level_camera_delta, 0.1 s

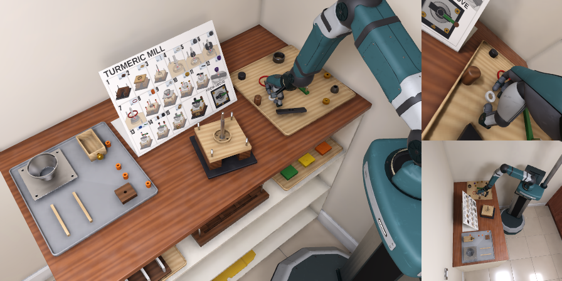R 217 1027 1004, 0 100 0, -36 0 93, 21, tips 16 21 106, 17 72 108, 6 43 74. Base. Camera 1029, -1 78 62, 100 1 0

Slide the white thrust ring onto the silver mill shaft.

R500501500500500500499t500502500i500497500m500500499 B500500500
